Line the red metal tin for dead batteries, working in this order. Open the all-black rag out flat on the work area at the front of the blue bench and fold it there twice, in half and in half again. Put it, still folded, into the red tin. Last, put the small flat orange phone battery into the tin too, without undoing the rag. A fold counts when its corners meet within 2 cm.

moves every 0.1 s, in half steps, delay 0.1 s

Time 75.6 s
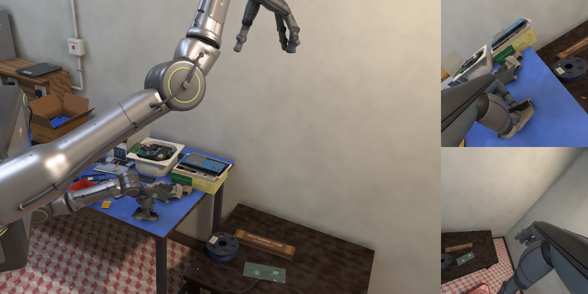C529 R529558495500600500595500532114t518487647i525624648m505625649r485625645l467623622e478567437 L439758567500600498472498404000t519452645i520434646m508446575r488450567l474450561e349717519

hold
Lt502480492i504519492
L498504498t502479492i504520492
Li503520491
hold
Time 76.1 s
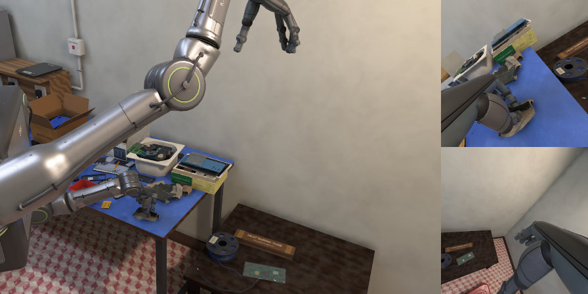C529 R529558495500600500595500532114t518487647i525624648m505625649r485625645l467623622e478567437 L439758568500600498472498404000t521453646i525435647m508446574r488449567l474450561e349717519

Lt500477491i499521491
L496506498500500502500
hold
Lt503476490i504522490
L498496498500500500500
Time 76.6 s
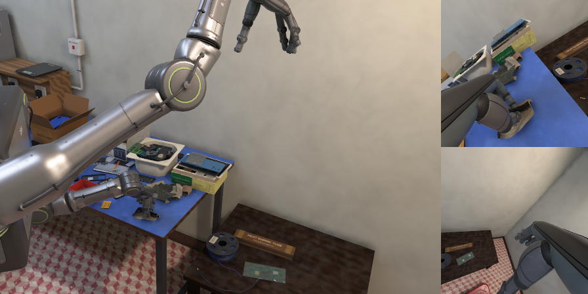C529 R530558495500600500595500532114t518487647i525624648m505625649r485625645l467623622e478567437 L440758567500600498472498404000t518453646i520435647m508446574r488449567l474450561e350717519

L498494498
L498490498i502523489
L498484498500500502500
L496478496496500502500
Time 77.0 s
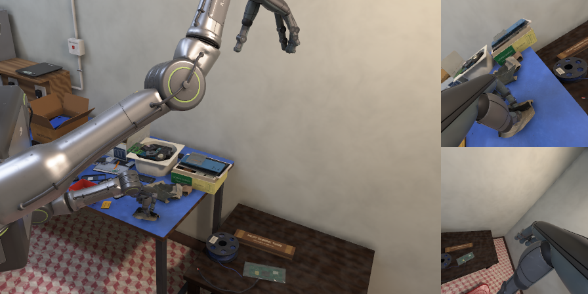C529 R530558495500600500595500532114t518487647i525624648m505625649r485625645l467623622e478567437 L439758568500600498472498404000t519452646i521435648m508446574r488449567l474450561e349717519

L498476496484502506500
L498476496472504509500
L500480496462506513500
L500482496460506515500
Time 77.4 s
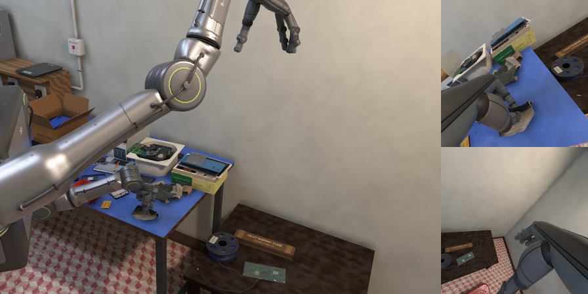C529 R529558495500600500595500532114t518487647i525624648m505625649r485625645l467623622e478567437 L439754566496599488471487405000t518452646i519435648m508446574r488449567l474450561e351714528

L498484494458506515500
L498486494458504515500
L498490494458502515500
L498494496458500515500
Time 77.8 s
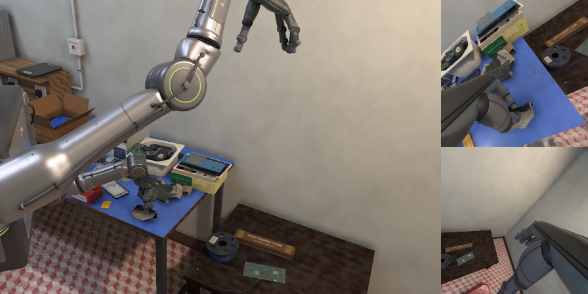C529 R530558495500600500595500532114t518487647i525624648m505625649r485625645l467623622e478567437 L439752565487593464471462412000t518452646i520435647m508446574r488449567l474450561e355708543

L498496496458500515500
L498498498464500513500
L498496498476500507500
hold
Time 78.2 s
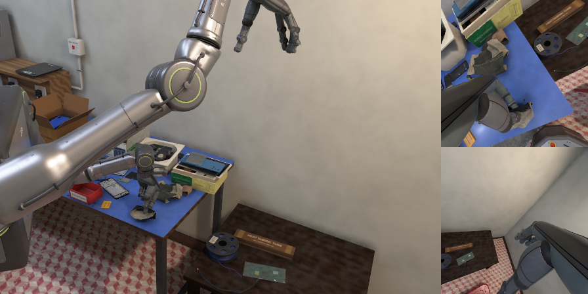C529 R530558495500600500595500532114t518487647i525624648m505625649r485625645l467623622e478567437 L438751563481582446474443422000t518452646i520435647m508446574r488449567l474450561e358704551

hold
hold
hold
L504504502498500500500
